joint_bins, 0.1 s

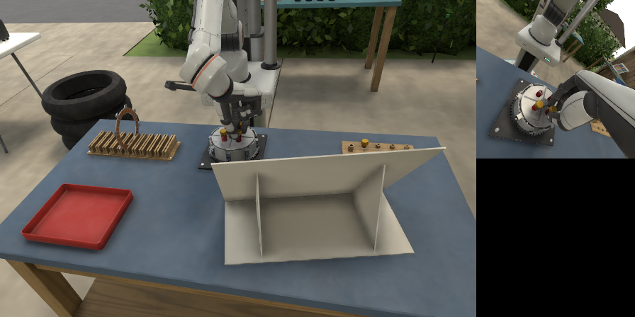R joints -9 37 75 -31 131 152, 553 129 104, -3 7 -100, -97 22 4, 11, tips 22 51 176, 33 84 177, 8 82 177, -14 58 86, -30 57 78. Torso joints 475. Base. Camera 1305 315 636, -75 -19 -64, -19 98 -7

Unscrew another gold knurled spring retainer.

119 129 126 102 136 92 0 128 128 128 128 128 128 128 128 128 128 128 127 128 128 127 128 128 128 128
